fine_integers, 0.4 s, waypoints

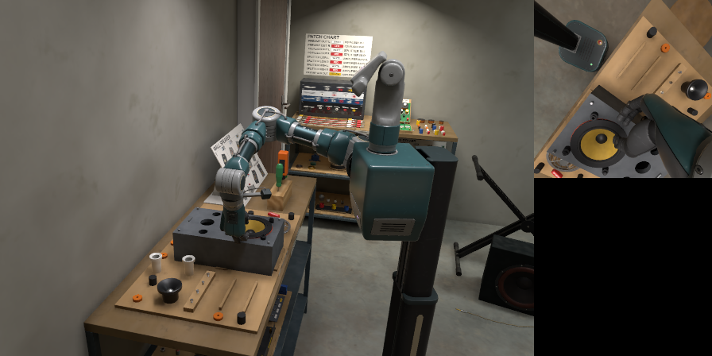R 415 -140 174, -19 -80 -57, 13 56 -82, 23, tips 15 28 124, 24 66 125, 6 66 125, -10 40 66, -22 39 59. Base. Camera 363 1077 836, -1 -93 -37, -100 0 2
41507,-14001,17418,-3169,-26761,13923,2332,1468,2772,12404,2373,6586,12504,639,6622,12523,-1003,3989,6607,-2174,3858,5934,0,0,0

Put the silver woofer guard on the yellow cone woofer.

41520,-14007,17409,-3168,-26760,13926,6180,1555,-808,12400,1778,10358,12467,529,4346,8224,-1008,3981,6609,-2150,3860,5936,-10,14,0
